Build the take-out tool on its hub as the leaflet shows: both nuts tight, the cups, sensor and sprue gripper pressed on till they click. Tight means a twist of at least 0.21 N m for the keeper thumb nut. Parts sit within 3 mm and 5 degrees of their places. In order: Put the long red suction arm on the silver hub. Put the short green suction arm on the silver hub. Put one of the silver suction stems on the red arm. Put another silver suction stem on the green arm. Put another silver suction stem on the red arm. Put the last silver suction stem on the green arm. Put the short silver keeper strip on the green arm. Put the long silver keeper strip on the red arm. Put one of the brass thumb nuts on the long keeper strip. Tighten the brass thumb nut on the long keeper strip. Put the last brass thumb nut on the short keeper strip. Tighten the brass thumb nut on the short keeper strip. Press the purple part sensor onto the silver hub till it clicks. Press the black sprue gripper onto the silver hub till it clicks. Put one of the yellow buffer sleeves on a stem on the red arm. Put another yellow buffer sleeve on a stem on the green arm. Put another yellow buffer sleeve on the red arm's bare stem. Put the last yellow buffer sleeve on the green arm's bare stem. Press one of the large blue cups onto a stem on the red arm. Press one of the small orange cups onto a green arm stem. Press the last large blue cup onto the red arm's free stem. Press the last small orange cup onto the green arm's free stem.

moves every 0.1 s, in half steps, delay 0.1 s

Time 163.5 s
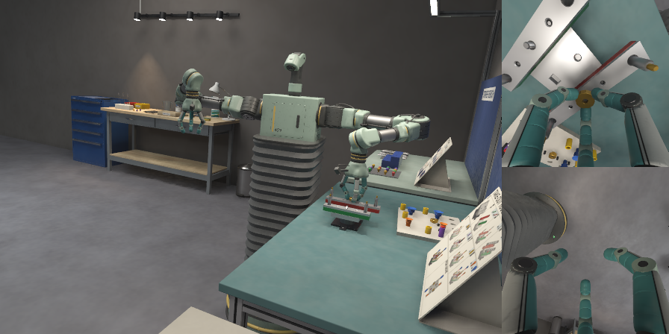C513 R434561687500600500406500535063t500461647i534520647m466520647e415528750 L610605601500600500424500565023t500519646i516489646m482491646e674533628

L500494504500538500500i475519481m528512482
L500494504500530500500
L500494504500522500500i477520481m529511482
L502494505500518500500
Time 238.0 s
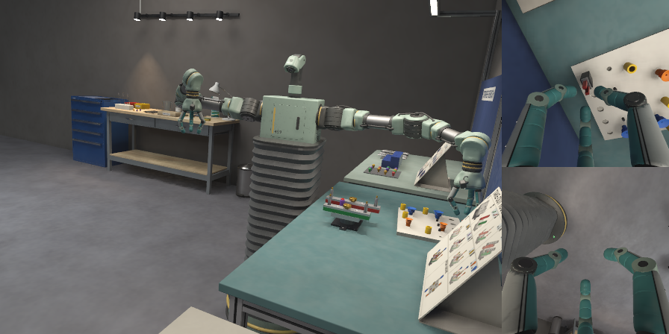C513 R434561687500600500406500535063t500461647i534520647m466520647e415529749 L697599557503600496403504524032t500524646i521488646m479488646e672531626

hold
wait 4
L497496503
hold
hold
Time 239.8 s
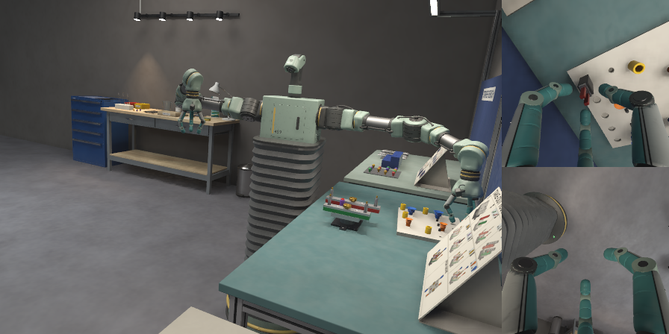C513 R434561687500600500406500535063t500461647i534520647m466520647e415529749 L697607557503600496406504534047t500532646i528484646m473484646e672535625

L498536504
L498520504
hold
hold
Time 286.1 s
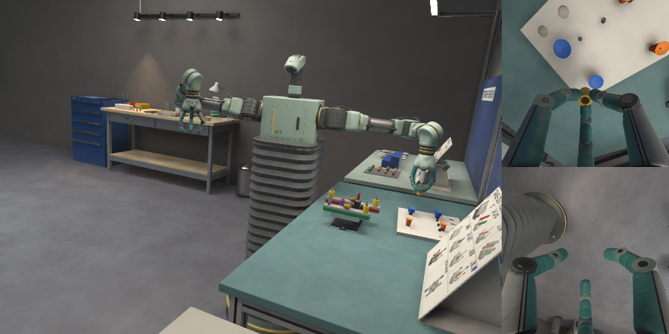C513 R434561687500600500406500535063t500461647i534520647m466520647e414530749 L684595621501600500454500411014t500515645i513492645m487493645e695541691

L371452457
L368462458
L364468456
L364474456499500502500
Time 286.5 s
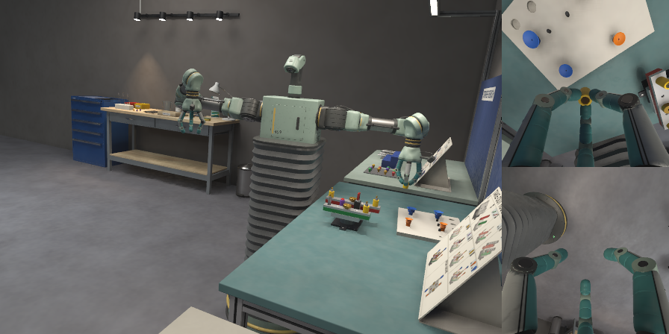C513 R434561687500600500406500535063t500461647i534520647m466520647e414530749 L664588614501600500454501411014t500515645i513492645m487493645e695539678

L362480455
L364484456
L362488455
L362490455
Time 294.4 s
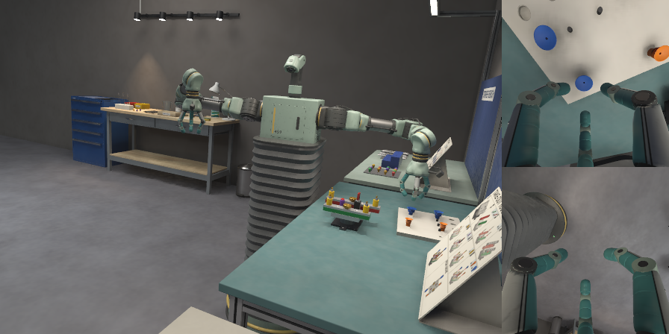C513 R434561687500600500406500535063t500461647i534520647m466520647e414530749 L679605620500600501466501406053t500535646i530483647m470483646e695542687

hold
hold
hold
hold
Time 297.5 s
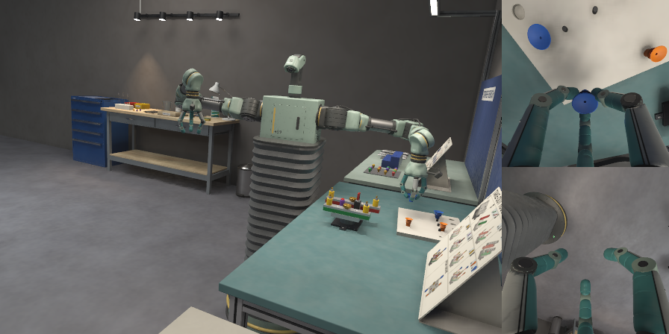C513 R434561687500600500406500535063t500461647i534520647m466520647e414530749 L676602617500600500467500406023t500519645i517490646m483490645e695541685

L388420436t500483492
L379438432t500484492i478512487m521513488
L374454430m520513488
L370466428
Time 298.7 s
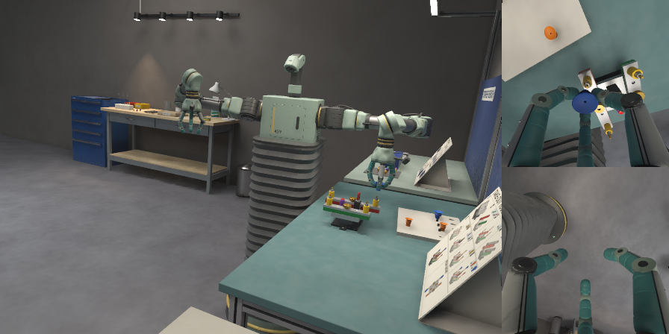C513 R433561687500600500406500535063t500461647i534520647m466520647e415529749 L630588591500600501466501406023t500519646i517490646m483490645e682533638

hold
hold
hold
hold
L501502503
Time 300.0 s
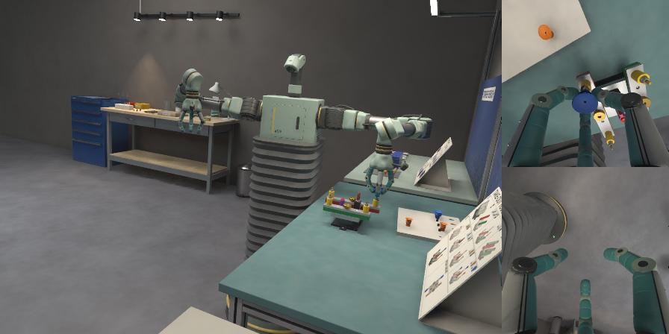C513 R433561687500600500406500535063t500461647i534520647m466520647e415529749 L630594591501600500467500406023t500519646i517490646m483490645e681534638

L501512503
hold
hold
hold
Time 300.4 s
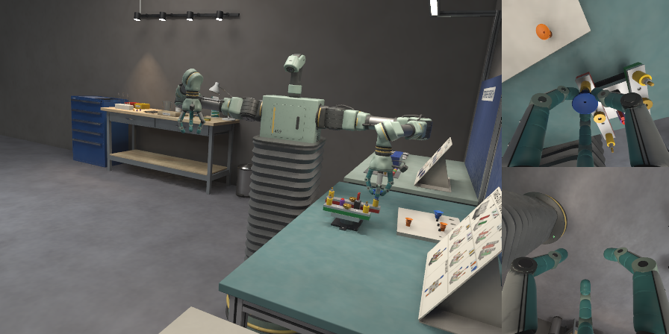C513 R433561687500600500406500535063t500461647i534520647m466520647e415529749 L630595591501600500467500406023t500519645i517490646m483490645e681534638

hold
L502498501
L502492501
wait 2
L501494503
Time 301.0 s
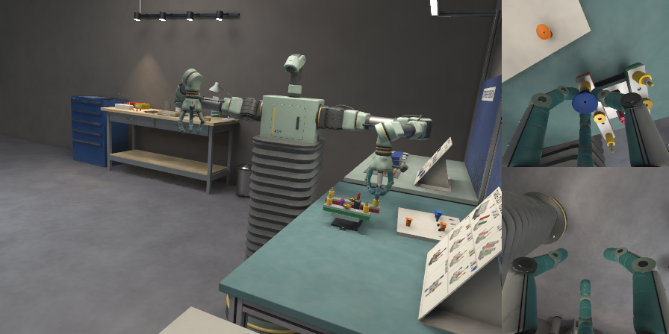C513 R433561687500600500406500535063t500461647i534520647m466520647e415529749 L630595590501600500467500406023t500519646i517490646m483490645e681534638

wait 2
Lt500492496i489506495m510506495
L501496503t500499500i499500500m501500500
Lt500501500i501499500m499499500
L501496503t500502500i502499500m498499500
L501494503t500503499i503499499m497499499
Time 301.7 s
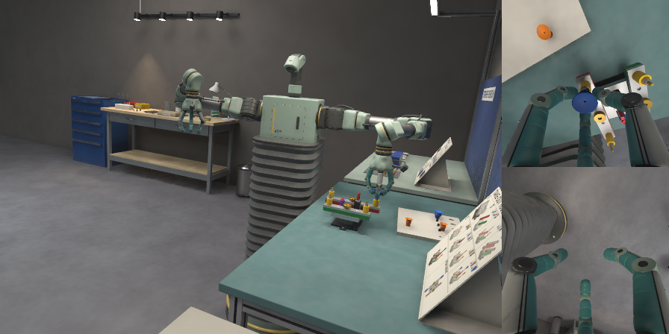C513 R434561687500600500406500535063t500461647i534520647m466520647e415529749 L630595591501600500467500406027t500521646i519489647m481488646e682534638

L499490502t500509500i507496500m493496500
L499474502t500511500i509495500m491495500
L504456502t500508501m493496501
L522440499
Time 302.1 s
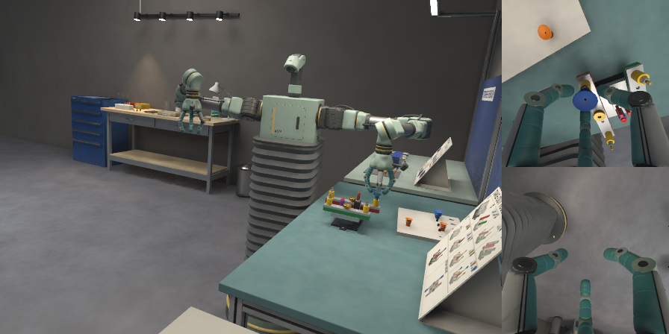C513 R433561687500600500406500535063t500461647i534520647m466520647e415529749 L630593591501600500467500406044t500530646i526485646m474485646e682534638

L548434495t500501501
L584450488t500501500
L614478484
L632514481
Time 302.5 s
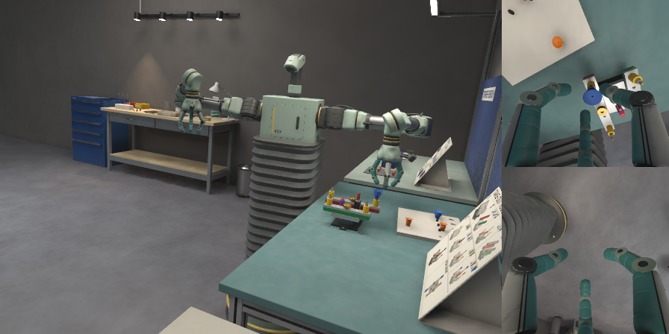C513 R433561687500600500406500535063t500461647i534520647m466520647e415529749 L638584589501600500467500406050t500533647i528483646m472484646e683533641

L632546481
L614576484500500500500
L588598488
L557602494500500500500
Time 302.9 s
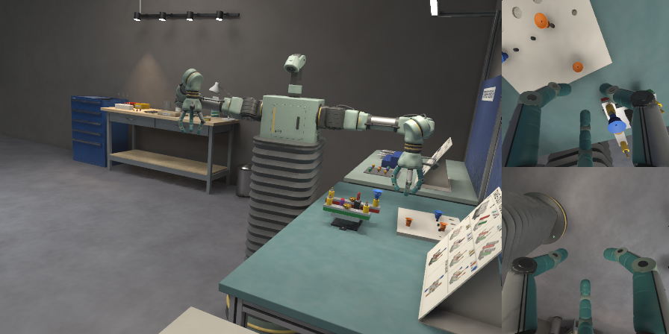C513 R434561687500600500406500535063t500461647i534520647m466520647e415529749 L655590586501600500467500406050t500533646i528483646m472483646e687534649

L531594498
L515574500
L505554502
hold
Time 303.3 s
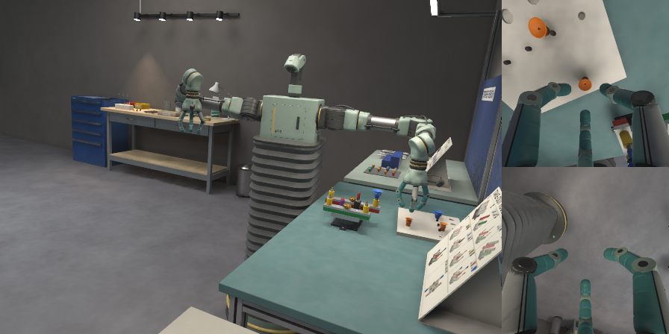C513 R434561687500600500406500535063t500461647i534520647m466520647e415529749 L662605585501600501467501406050t500533646i528483646m472483646e688536650

L501514503
hold
hold
hold
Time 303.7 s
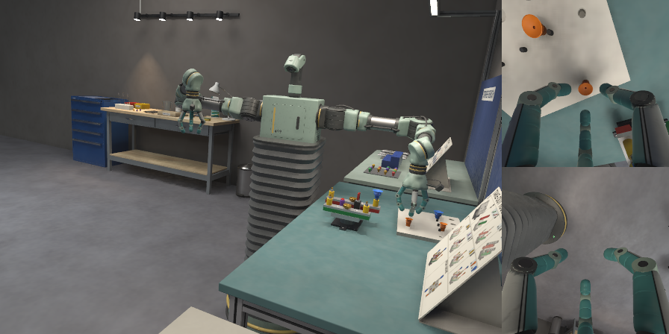C513 R434561687500600500406500535063t500461647i534520647m466520647e415529749 L663609585501600500467500406050t500533646i528483646m472483646e688536649

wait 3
L497496501
hold
hold
L499510502t500499500i499501500m501501500
L500524504t500493498i492505497m508505497
L500540504t500498500i498501500m502501500
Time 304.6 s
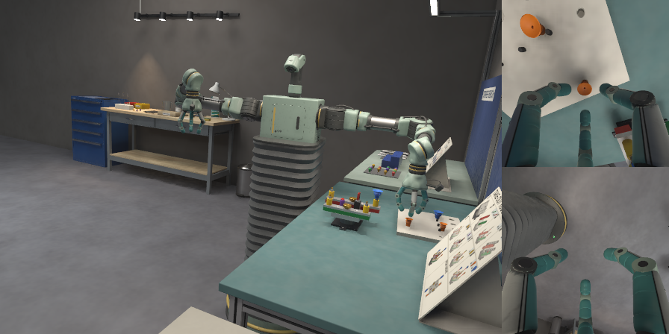C513 R434561687500600500406500535063t500461647i534520647m466520647e415529749 L662610585501600500467500406049t500532646i528484646m472484646e688536649

L500546504t500493498i491505497m509505497
L501542503t500502501i503499502m497499502
L499534502t500497499i496502499m504502499
L499522502t500503501i504498502m496498502
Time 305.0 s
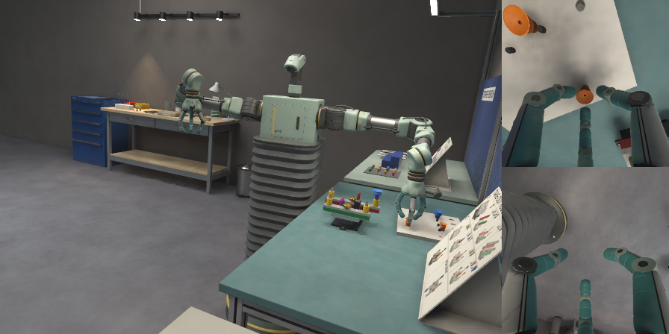C513 R434561687500600500406500535063t500461647i534520647m466520647e415529749 L662616585501600500467500406036t500527645i522487645m478487645e687537648

hold
hold
L501498503
hold
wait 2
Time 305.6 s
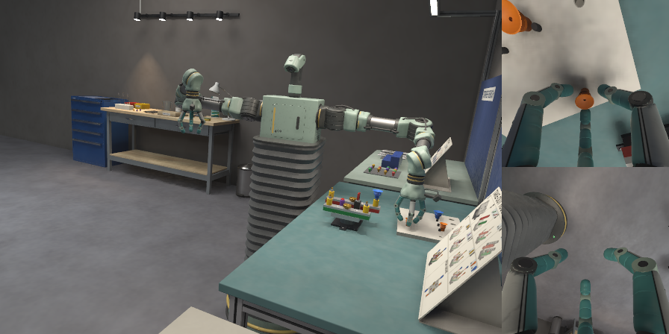C513 R434561687500600500406500535063t500461647i534520647m466520647e415529749 L662619585501600500467500406043t500530646i525485647m475485647e687537647

Lt500497500i497502500m504502500
L499498502t500489500i490506500m510506500
L501500503i490506500m510506500
Lt500489500i490506500m510505500
L501502503t500497499i495503498m505503498
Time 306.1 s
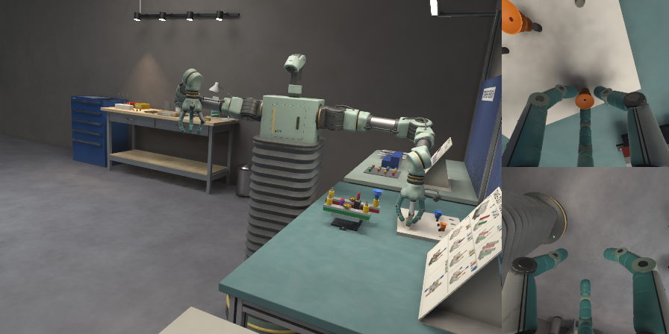C513 R434561687500600500406500535063t500461647i534520647m466520647e415529749 L662619585501600500467500406027t500521646i519489647m482490647e687537647

L501498503t500490496i486508493m514508493
L499482502t500484492i479512487m521512487
L499460502t500482491i478512486m522513486
L494434499i478512486m522513486
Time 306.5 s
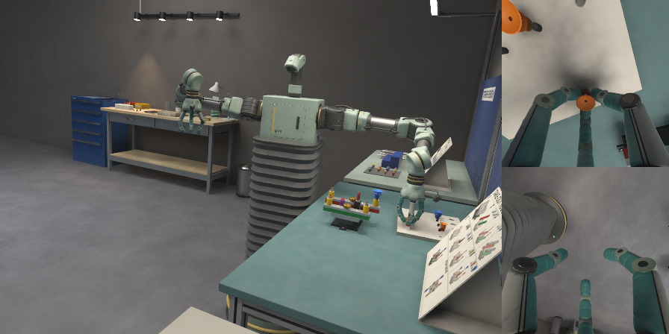C513 R434561687500600500406500535063t500461647i534520647m466520647e415529749 L662619586501600500467500406016t500517645i514493646m487493646e687537647

L488412497i479512486m521512486
L473394492t500484492
L455384487i480511487m520512487
L430386480
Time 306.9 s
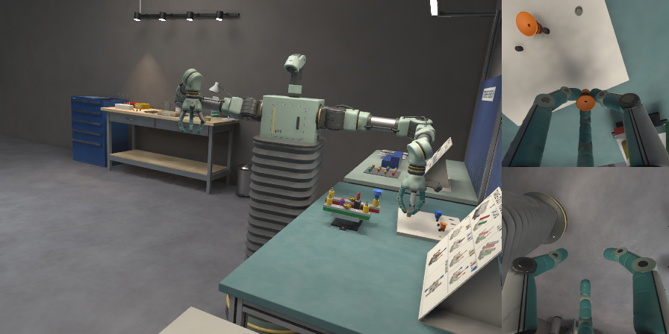C513 R434561687500600500406500535063t500461647i534520647m466520647e415529749 L661608585501600500467500406015t500516645i514493645m487493645e687536649

L409396473
L390414467
L376430463
L369448460t500485492i480511488m519512488e436484407
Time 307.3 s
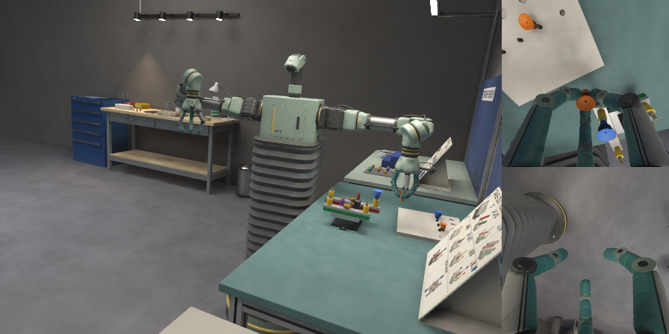C513 R434561687500600500406500535063t500461647i534520647m466520647e415529749 L651593582501600500467500406015t500516645i514493645m487493646e684534642

L364462460e428482405
L369474460
L376486463
L397502470499500502500
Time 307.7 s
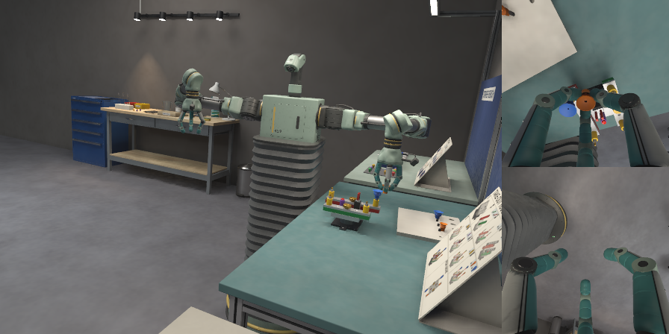C513 R433561687500600500406500535063t500461647i534520647m466520647e415529749 L631585575501600500467500406015t500516645i514493646m487493646e674532627

L422520479
L453532488
L477532497
L494522499
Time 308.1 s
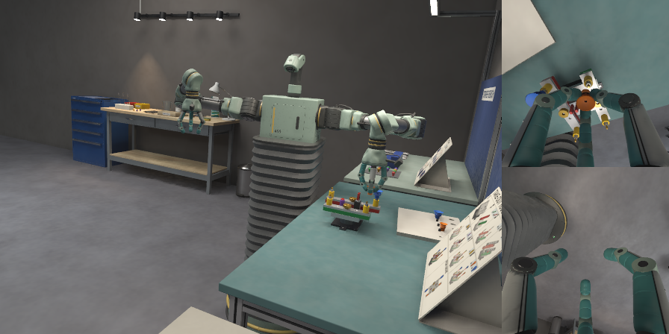C513 R433561687500600500406500535063t500461647i534520647m466520647e415529749 L615587570501600500467501406015t500516645i514493646m487493646e665533619

L499510502
hold
hold
hold
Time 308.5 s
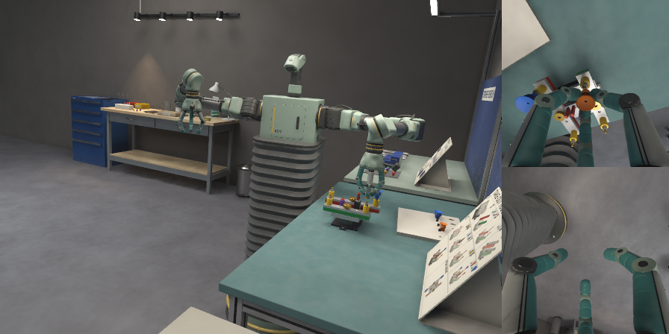C513 R433561687500600500406500535063t500461647i534520647m466520647e415529749 L614590570500600500467500406015t500516645i514493646m487493646e665534618

L501500503
L503502503
L503508503498500499500
L503510503
L504512502
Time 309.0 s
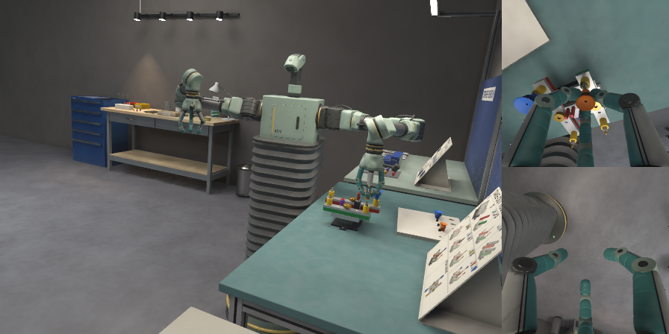C513 R433561687500600500406500535063t500461647i534520647m466520647e415529749 L614591570500600500467500406015t500516645i514493646m487493646e665534618

L502512501
L502514501497500501500
L501514503
L501514503
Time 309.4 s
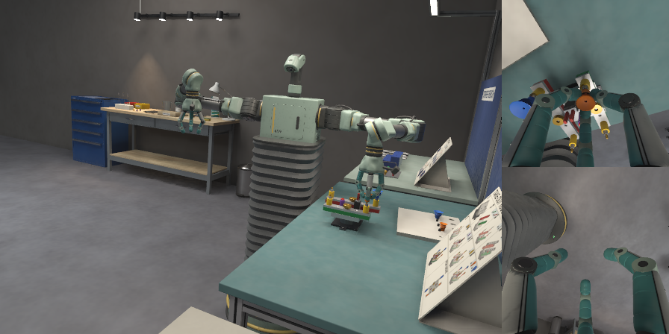C513 R433561687500600500406500535063t500461647i534520647m466520647e415529749 L614593570500600499467499406015t500516645i513493646m487493646e665535618

L501514503
L501514503
hold
hold
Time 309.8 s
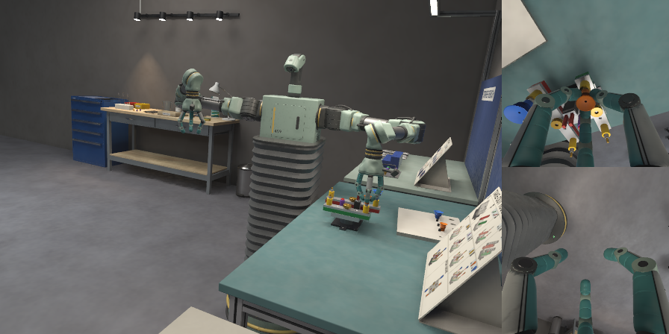C513 R433561687500600500406500535063t500461647i534520647m466520647e415529749 L614595570500600498467498406015t500516645i513493645m487493645e665536619

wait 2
L502498501
L502494501
hold
L501494503
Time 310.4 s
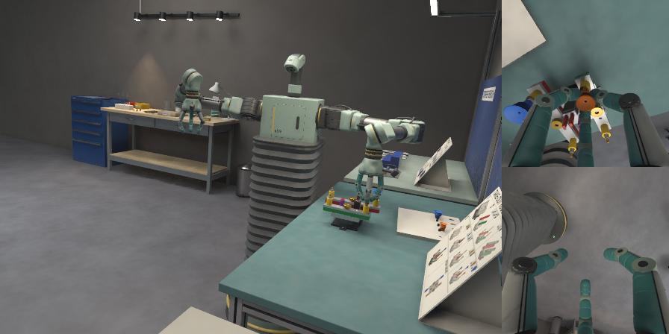C513 R433561687500600500406500535063t500461647i534520647m466520647e415529749 L614595570500600498467498406015t500516645i513493645m487493646e665536619

L501494503
hold
hold
Lt500488494i485509492m514510492
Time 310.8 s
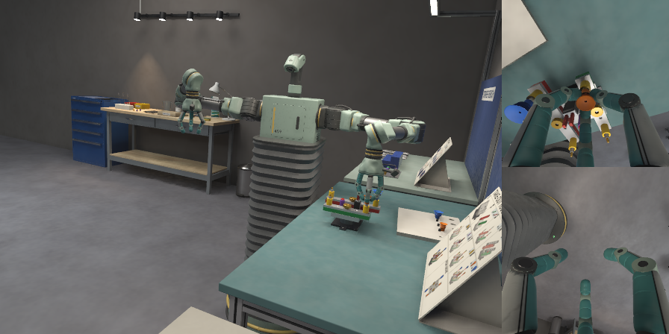C513 R433561687500600500406500535063t500461647i534520647m466520647e415529749 L614595570500600499467499406016t500516645i514492646m487493646e665536619

L501496503t500496498i495503497m505503497
Lt500501500i501500500m499500500
Lt500502500i502499500m498499500
L501494503t500503500i502498500m498499500
L501490503t500504500i503498500m497498500
L501476503t500512500i511493500m488493500
L503460503t500514500i513492500m486492500
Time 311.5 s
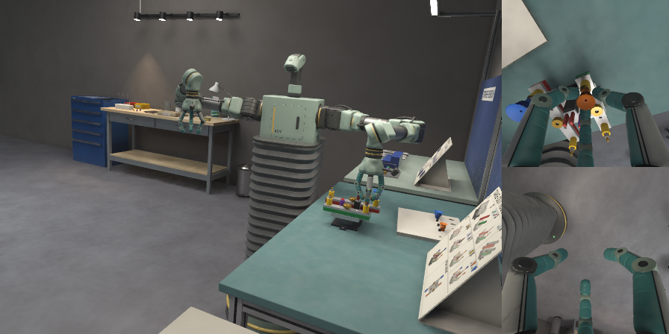C513 R433561687500600500406500535063t500461647i534520647m466520647e415529749 L614594570500600498467499406024t500522646i517490646m483491646e666536619

L519444511500498500500i511493500
L543438521500494500500t500505500
L575448537500490500500t500502501
L603462549500488500500
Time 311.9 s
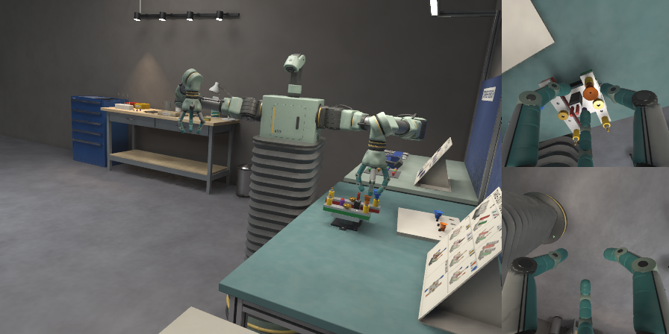C513 R433561687500600500406500535063t500461647i534520647m466520647e415529749 L617587571500600498468498405052t500534646i529483646m471483646e667533620

L620478559502486501500
L630488563502486501500
L633494565503486499500
L633498565501486498500
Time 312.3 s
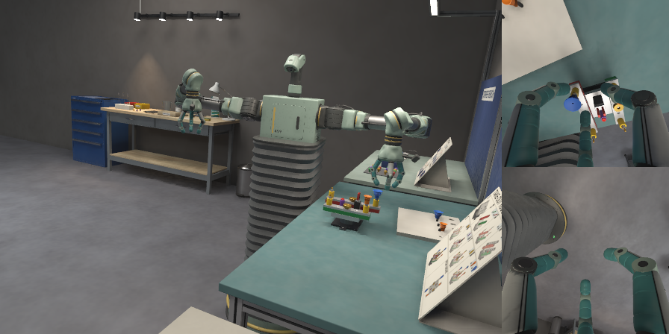C513 R434561687500600500406500535063t500461647i534520647m466520647e415529749 L635583580500600499475499403053t500535647i530482646m470483646e678532633

L633498565501484498500
L632500567500484500500
L634500567502484501500
L634504567502486501500
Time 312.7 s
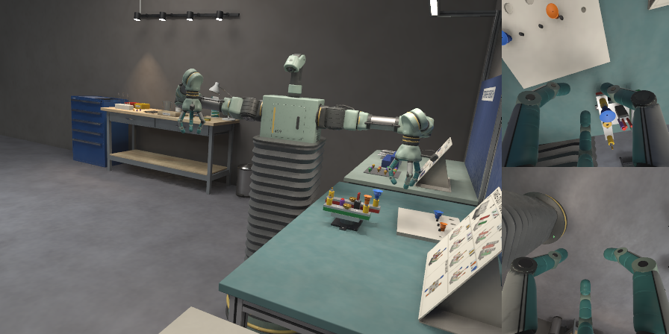C513 R434561687500600500406500535063t500461647i534520647m466520647e415529749 L656583590500600499483499401053t500535647i530482646m470483646e688534649

L632506567501486498500e532510597
L632512567501486498500e525510592
L631518566501484498500e519512587
L631526564500484500500e512510582
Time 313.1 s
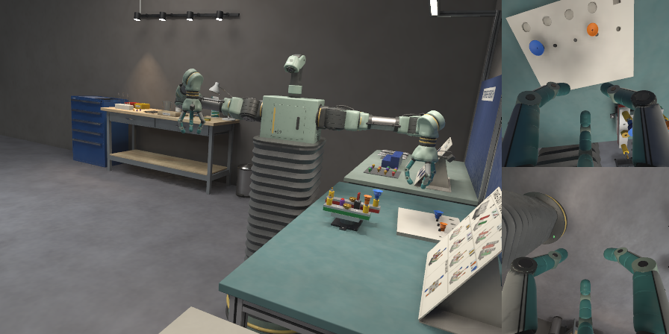C513 R434561687500600500406500535063t500461647i534520647m466520647e415530749 L676585600500600499490499400053t500535647i530482646m470483646e693535665

L628538562500486500500e510508576
L622550560500486500500e507512564
L605568555501486498500e504520552
L587580545501486498500e502526536
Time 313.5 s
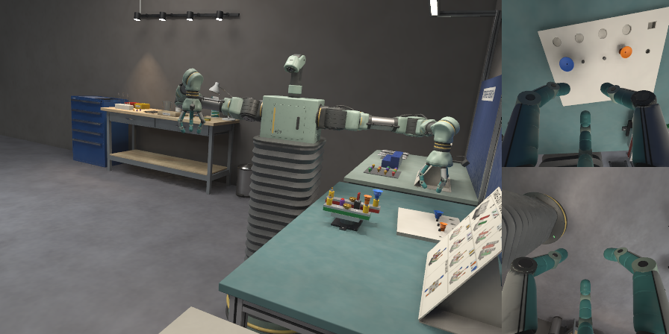C513 R434561687500600500406500535063t500461647i534520647m466520647e414529749 L696591609500600500498500400053t500535647i530482646m470483646e695536678

L560584533501488498500e500528520
L537580520e499528513
L519564512
L508548506
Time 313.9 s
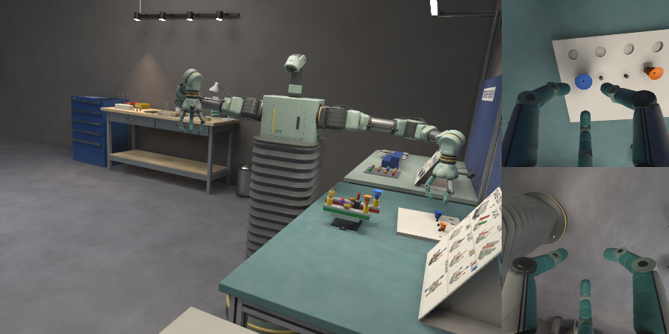C513 R434561687500600500406500535063t500461647i534520647m466520647e414529749 L705603613500600500504500400053t500535647i530482646m470483646e695540682

L503528503
hold
hold
hold
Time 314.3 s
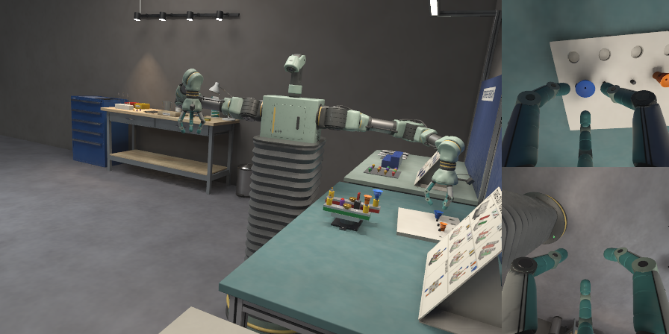C513 R434561687500600500406500535063t500461647i534520647m466520647e414529749 L706609614500600500505500400053t500535647i530482646m470483646e695542683

hold
L499510502
L501524503
L501538503
L501544503
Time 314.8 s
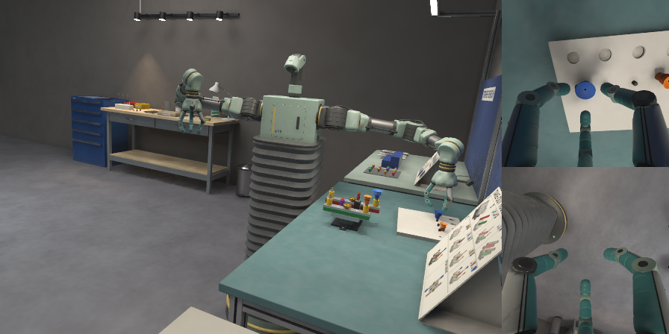C513 R434561687500600500406500535063t500461647i534520647m466520647e414529749 L706611614501600500505500400053t500535647i530482646m470483646e695543682

L499542502
L499534502
hold
hold
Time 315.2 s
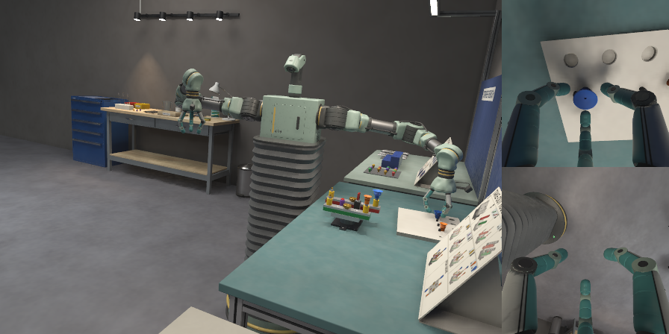C513 R434561687500600500406500535063t500461647i534520647m466520647e414529749 L706618614501600500505500400053t500535647i530482646m470483646e695545681

hold
hold
L499500502t500495500i497502501m503501501
Lt500488500i491506501m510505501
L499502502t500488500i490506500m510506500
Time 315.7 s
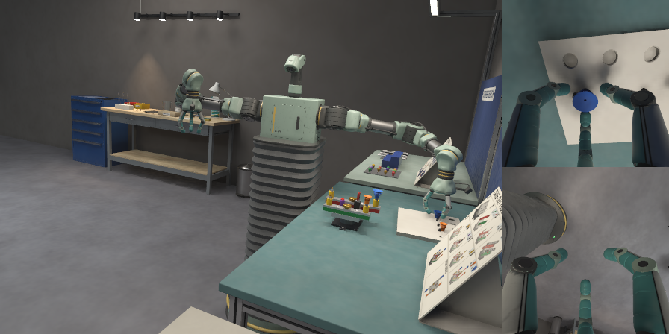C513 R434561687500600500406500535063t500461647i534520647m466520647e414529749 L706619614501600500505500400050t500532647i529483647m471483647e695545681

Lt500488500i489507500m511507500
Lt500496499i494503498m505503498
Lt500489495i486508493m514508493
L498482504t500495498i495503498m505503498e500500504
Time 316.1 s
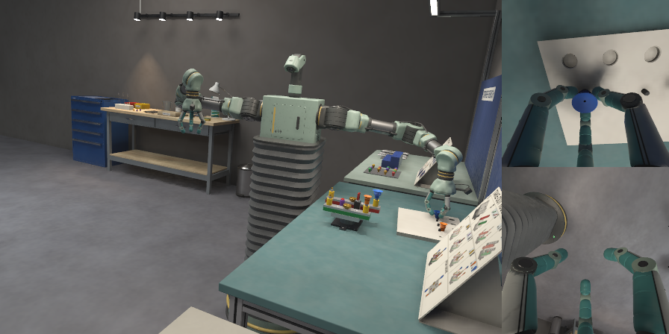C513 R434561687500600500406500535063t500461647i534520647m466520647e414529749 L706619614500600500505500400027t500521647i519489647m481489646e695545681

L497460503t500490496i489507495m512507495e500496509
L490434502t500484493i481511490m520511490
L478414501t500481491i477514486m523513486
L454400502t500483491i479513487m522512487
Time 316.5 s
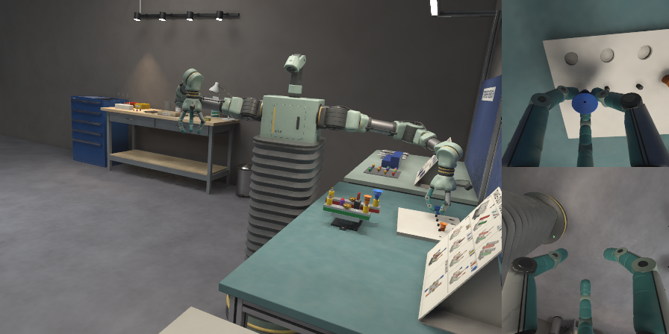C513 R434561687500600500406500535063t500461647i534520647m466520647e414529749 L705614614500600500505500400023t500519646i517490646m483490646e695545682

L430394500t500484493i480512489m520511489e502474505
L404400500t500485493i482511490m519511490
L385410498t500486493m518510490
L372426499t500486494i483510491
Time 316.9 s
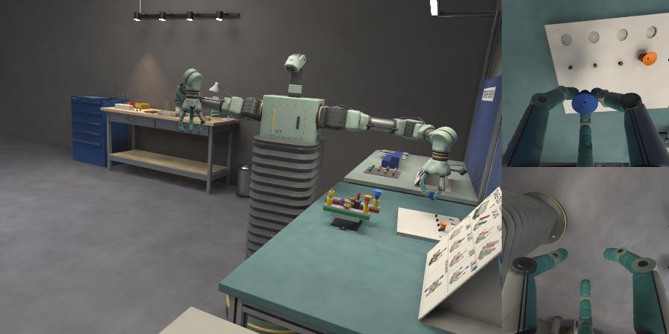C513 R434561687500600500406500535063t500461647i534520647m466520647e414529749 L697600613501600500505500400023t500518646i517490646m483490646e695540684

L365440500t500487494i484510491m517510491
L358452499e498496455
L356460500i485510492m516509492e494500443
L352468499t500488494e493502431
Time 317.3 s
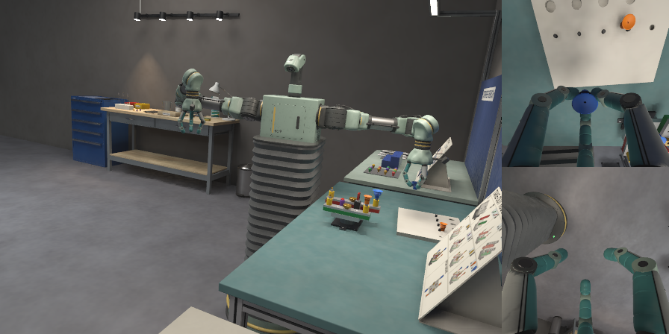C513 R434561687500600500406500535063t500461647i534520647m466520647e414529749 L674589613501600500505500400023t500518646i517490646m483490646e695538680

L352474499e489500421
L351480501
L351484501
L351488501499498502500
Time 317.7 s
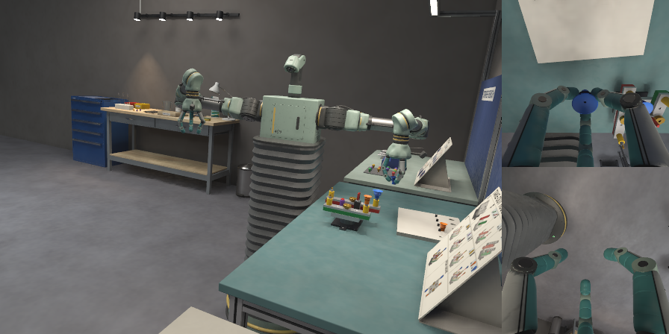C513 R434561687500600500406500535063t500461647i534520647m466520647e414529749 L651585612501600500505500400023t500519646i517490646m483490646e694538668

L351490501
L350494498
L350494500
L350496500e418462362
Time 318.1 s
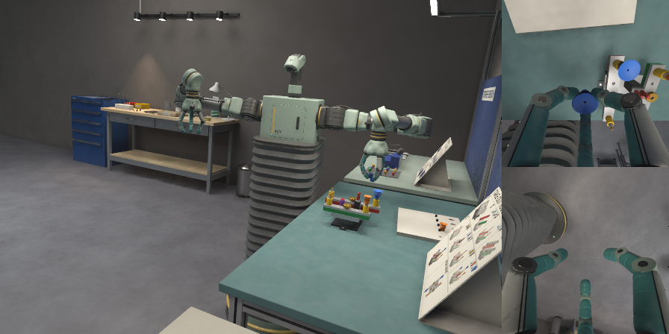C513 R434561687500600500406500535063t500461647i534520647m466520647e414529749 L628584611501600500505500400023t500519646i517490646m483490646e688534650

L351498501
L356498500
L365500500
L386512501
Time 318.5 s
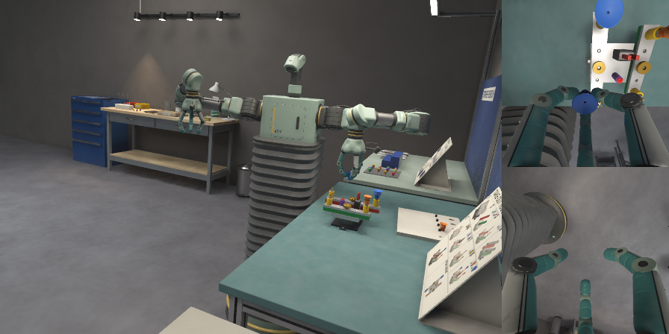C513 R433561687500600500406500535063t500461647i534520647m466520647e415529749 L605584611501600500505500400023t500519646i517490646m483490646e675529629

L412522501501500503500
L446532503
L475532502
L492522503
